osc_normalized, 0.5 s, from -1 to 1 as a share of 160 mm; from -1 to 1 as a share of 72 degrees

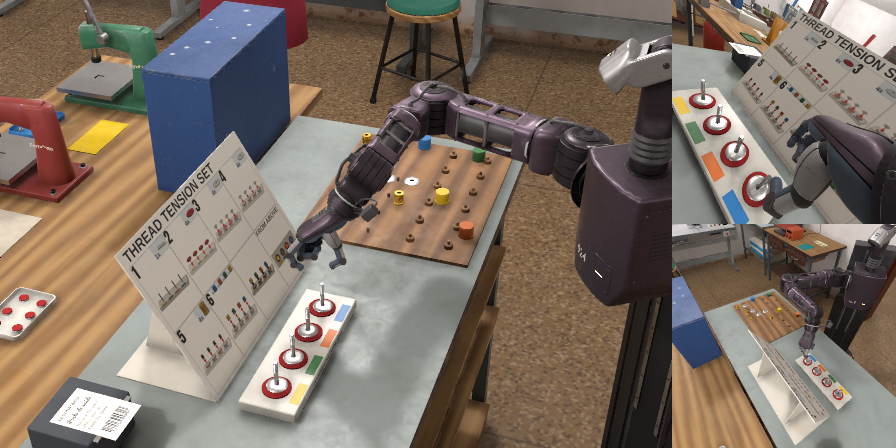R 552 -180 111, 4 21 -98, 98 -18 1, 29, tips 13 11 90, 13 68 92, 6 37 62, -9 33 55, -18 33 50. Base. Camera 834 1130 1127, -19 -80 -57, -97 25 -2

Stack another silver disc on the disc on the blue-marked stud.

[-0.391, -0.621, -0.042, -0.002, 0.001, 0.083, 0.28, 0.000, 0.000, 0.000, 0.000, 0.000, 0.000, 0.000, 0.000, 0.000, 0.000, 0.000, 0.000, 0.000, 0.000, 0.000, 0.000, 0.000, 0.000]
